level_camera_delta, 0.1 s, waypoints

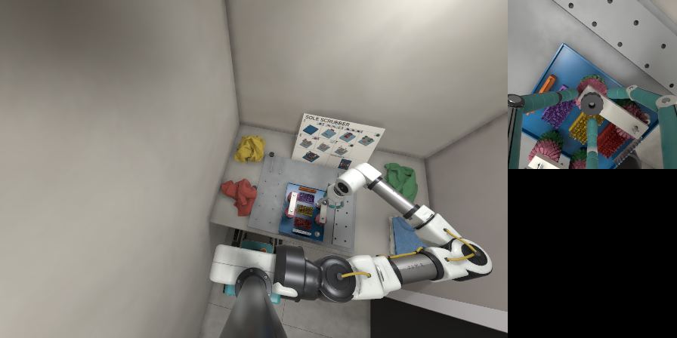R 354 1003 258, 0 100 0, -14 0 -99, 47, tips 0 -30 200, 26 15 200, -26 15 200. Base. Camera 1914, -1 92 40, 100 1 0

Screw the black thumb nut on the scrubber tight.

R502500500500427500499t500500500i500500500m500499500 B500500500
